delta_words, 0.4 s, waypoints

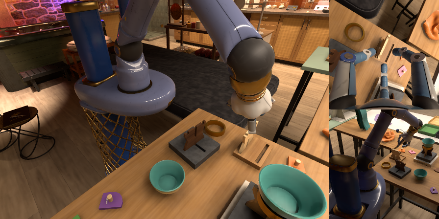R 236 323 392, 37 84 40, 71 2 -70, 44, tips 0 -31 146, 26 15 147, -26 15 147. Base. Camera 488, -3 59 81, 100 5 0

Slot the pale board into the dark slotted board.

R right 10 down 84 tipaway 4 tipright 5t500500500i500500500m500500499
